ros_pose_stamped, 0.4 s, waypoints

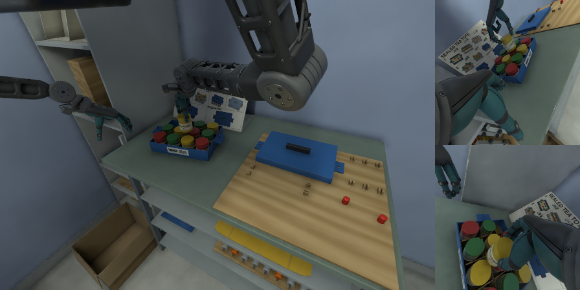R 420 -16 157, 0 0 -100, 78 62 0, 47, tips 15 15 125, 24 78 125, 7 77 125, -10 42 56. L 303 246 114, 0 0 -100, -71 71 0, 96, tips 15 12 123, 21 -106 124, 4 -106 125, -13 -107 122. Base. Camera -242 -350 532, 77 23 -59, 26 -97 -5
right_pose: {position: {x: 0.4201, y: -0.0162, z: 0.1574}, orientation: {x: 0.434, y: 0.901, z: -0.002, w: 0.000}}
right_gripper: {position: 0.0472}
right_thumb: {thumb_x: 0.0153, thumb_y: 0.0152, thumb_z: 0.1246}
right_index: {index_x: 0.0242, index_y: 0.0776, index_z: 0.1254}
right_middle: {middle_x: 0.0066, middle_y: 0.0774, middle_z: 0.1250}
right_ring: {ring_x: -0.0099, ring_y: 0.0422, ring_z: 0.0562}
left_pose: {position: {x: 0.3030, y: 0.2462, z: 0.1138}, orientation: {x: -0.383, y: 0.924, z: 0.002, w: 0.001}}
left_gripper: {position: 0.0960}
left_thumb: {thumb_x: 0.0151, thumb_y: 0.0120, thumb_z: 0.1231}
left_index: {index_x: 0.0211, index_y: -0.1057, index_z: 0.1242}
left_middle: {middle_x: 0.0040, middle_y: -0.1062, middle_z: 0.1253}
left_ring: {ring_x: -0.0125, ring_y: -0.1069, ring_z: 0.1215}
base: {forward: 0.0000, left: 0.0000, turn_left: 0.000}

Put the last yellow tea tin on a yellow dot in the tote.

right_pose: {position: {x: 0.5221, y: 0.0898, z: 0.1446}, orientation: {x: 0.411, y: 0.912, z: -0.001, w: 0.000}}
right_gripper: {position: 0.0326}
right_thumb: {thumb_x: 0.0163, thumb_y: 0.0305, thumb_z: 0.1226}
right_index: {index_x: 0.0236, index_y: 0.0696, index_z: 0.1246}
right_middle: {middle_x: 0.0065, middle_y: 0.0703, middle_z: 0.1232}
right_ring: {ring_x: -0.0099, ring_y: 0.0414, ring_z: 0.0566}
left_pose: {position: {x: 0.3029, y: 0.2461, z: 0.1138}, orientation: {x: -0.383, y: 0.924, z: 0.001, w: 0.000}}
